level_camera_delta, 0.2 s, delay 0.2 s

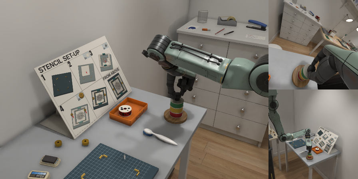R 177 541 896, -1 100 1, 84 0 54, 14, tips 19 34 148, 21 79 150, 8 54 76, -13 52 68. Camera 658, 0 50 86, 100 0 0

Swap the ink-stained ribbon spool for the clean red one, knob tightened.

R500501499499500500503t501497500i500502500m500500500r500500500
